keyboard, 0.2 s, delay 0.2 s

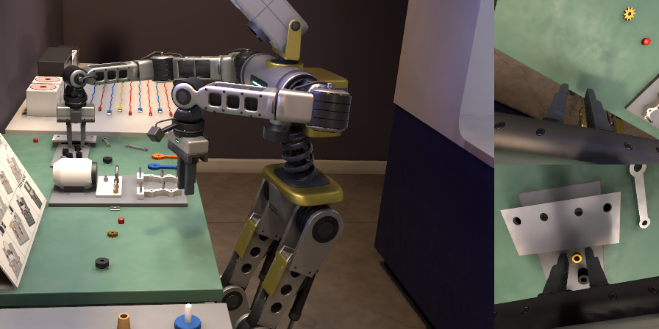R -484 626 1882, 0 100 0, 97 0 25, 26. L -98 515 1303, 0 100 0, -48 0 88, 26. Base. Camera 1547, 2 33 94, 100 -7 0

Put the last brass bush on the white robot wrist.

R> x26
